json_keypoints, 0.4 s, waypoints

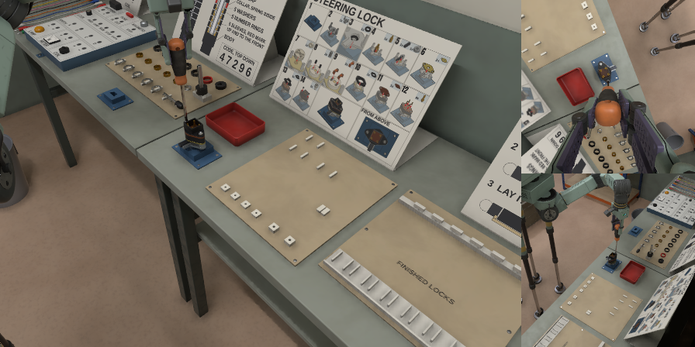R 668 9 249, 0 0 -100, -85 53 0, 31. Base. Camera 154 -678 682, 55 49 -68, 66 -75 0
{"arm": {"points": [668.5, 9.9, 369.5, 690.1, -4.1, 249.5, 646.4, 22.9, 249.5]}, "base": [0.0, 0.0, 0.000]}

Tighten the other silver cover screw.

{"arm": {"points": [666.4, 8.3, 367.5, 668.2, -12.9, 247.5, 665.3, 29.0, 247.5]}, "base": [-0.1, 0.0, 0.000]}
